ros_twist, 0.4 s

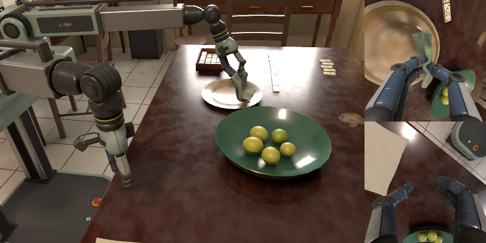R 582 -328 128, 0 0 -100, -59 81 0, 46, tips 0 -33 145, 12 31 147, -12 31 147. L 834 272 107, 42 -9 -90, 83 -35 42, 0, tips 0 9 145, 12 -3 146, -12 -1 147. Camera 837 -791 629, -17 80 -58, 98 18 -5

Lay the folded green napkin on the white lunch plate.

right_twist: {linear: {x: 0.000, y: 0.000, z: 0.000}, angular: {x: 0.00, y: 0.00, z: 0.00}}
right_gripper: {position: 0.046}
right_thumb: {thumb_x: 0.000, thumb_y: 0.000, thumb_z: 0.000}
right_index: {index_x: 0.000, index_y: 0.000, index_z: 0.000}
right_middle: {middle_x: 0.000, middle_y: 0.000, middle_z: 0.000}
left_twist: {linear: {x: -0.104, y: 0.042, z: -0.098}, angular: {x: 0.02, y: 0.40, z: -0.03}}
left_gripper: {position: 0.000}
left_thumb: {thumb_x: 0.000, thumb_y: 0.000, thumb_z: 0.000}
left_index: {index_x: 0.000, index_y: 0.000, index_z: 0.000}
left_middle: {middle_x: 0.000, middle_y: 0.000, middle_z: 0.000}
